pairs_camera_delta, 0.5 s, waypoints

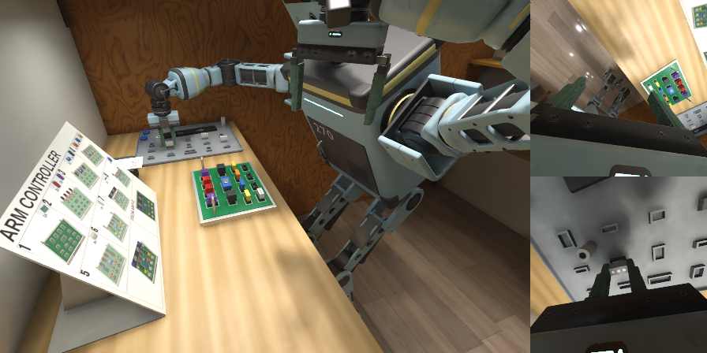R -394 -142 1062, 1 84 55, 95 -18 26, 29. L 105 -108 413, 0 84 54, -85 -29 45, 110. Base. Camera 1293, 0 -84 -54

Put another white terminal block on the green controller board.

R: position x=+35 y=-47 z=-65 rotation rx=-0.1 ry=-10.9 rz=-6.8 grip=-9 | L: position x=+0 y=+0 z=+0
